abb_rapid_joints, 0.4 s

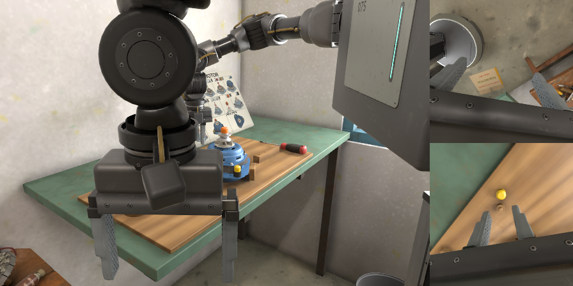R joints 89 64 -111 83 -68 2 1, 480 -546 68, 0 0 -100, -95 -32 0, 36. L joints 112 41 -114 130 -72 7 86, 420 271 205, 0 0 -100, 100 1 0, 110. Torso joints 767. Base. Camera 357 541 430, 5 -95 -32, -100 -5 -1
T_ROB_R: MoveAbsJ [88.9,63.6,-110.6,83.3,-68.4,2.2,1.2], vmax, fine, tool0;
T_ROB_R: g_MoveTo 35.7;
T_ROB_L: MoveAbsJ [112.4,41.5,-114.3,129.7,-72.3,7.0,86.2], vmax, fine, tool0;
T_ROB_L: g_MoveTo 110.0;
Set_torso [767.5];
Set_base [0.0,0.0,0.0];

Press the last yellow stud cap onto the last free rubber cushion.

T_ROB_R: MoveAbsJ [87.2,63.4,-110.0,78.1,-67.7,3.2,4.9], vmax, fine, tool0;
T_ROB_L: MoveAbsJ [112.4,41.4,-114.3,129.8,-72.3,7.0,86.2], vmax, fine, tool0;
